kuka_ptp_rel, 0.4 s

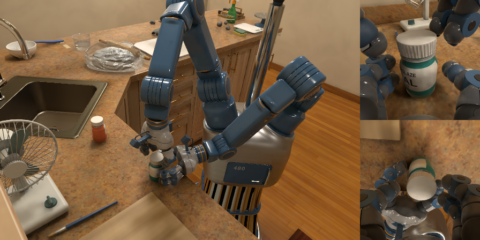R joints 15 6 -4 111 -22 58 126, 372 -358 100, 0 1 -100, -70 -71 0, 53, tips 0 -39 116, 15 37 117, -15 37 117. L joints -39 64 9 112 -19 -56 75, 364 -348 43, 37 -92 -14, -93 -37 0, 60, tips 0 42 116, 15 -41 117, -15 -41 117. Torso joints 130. Camera 921 -297 641, -80 0 -60, -5 100 6

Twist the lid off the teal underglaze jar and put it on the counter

R: PTP_REL {A1 0.17, A2 0.45, A3 -0.18, A4 0.58, A5 -0.14, A6 -1.06, A7 0.08}
R: GRIP(53.6)
L: PTP_REL {A1 -0.92, A2 0.55, A3 -0.75, A4 -1.27, A5 0.05, A6 0.39, A7 0.91}
L: GRIP(64.9)
